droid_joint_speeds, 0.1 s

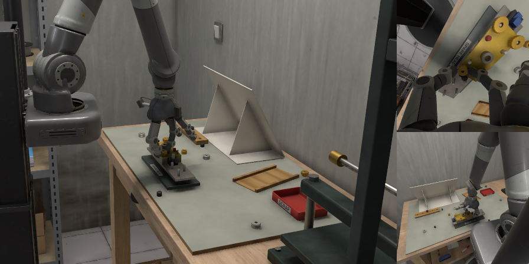R joints -19 19 -3 143 1 21 -35, 372 94 103, 0 1 -100, 76 65 1, 23, tips 0 -25 176, 30 124 157, 0 22 178, -30 124 157. Torso joints 882. Base. Camera 55 -1498 707, 25 91 -32, 97 -25 3

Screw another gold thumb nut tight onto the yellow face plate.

[0.00, 0.00, 0.00, 0.00, 0.00, 0.00, 0.00, 0.96, 0.000, 0.039, -0.010, 0.000, -0.020, 0.020, 0.000, -0.055, -0.021, 0.000, -0.022, 0.022, 0.000, 0.000, 0.000, 0.00]
